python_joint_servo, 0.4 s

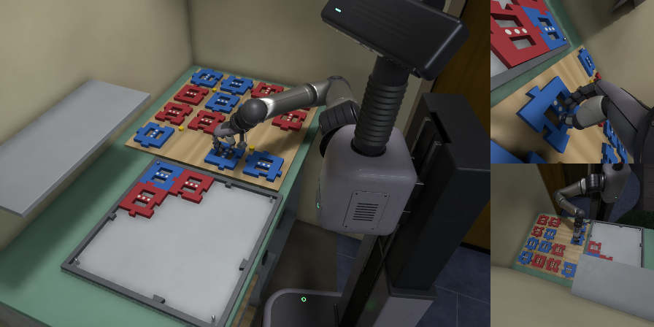R joints 146 107 27 140 -140 -82 56, 374 -311 865, -3 -12 -99, 95 -30 0, 17, tips 11 23 105, 18 53 105, 4 52 105, -9 36 47. Torso joints 713. Base. Camera 236 582 1655, 6 -72 -69, -100 -9 0
arm.servo_j([2.554, 1.866, 0.477, 2.439, -2.439, -1.427, 0.981])
arm.gripper.move(0.017)
arm.move_thumb(0.011, 0.023, 0.105)
arm.move_index(0.018, 0.053, 0.105)
arm.move_middle(0.004, 0.052, 0.105)
arm.move_ring(-0.009, 0.036, 0.047)
torso.move(0.713)
base.move(0.000, 0.000, 0.000)

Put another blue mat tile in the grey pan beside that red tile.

arm.servo_j([2.558, 1.854, 0.466, 2.432, -2.436, -1.420, 0.989])
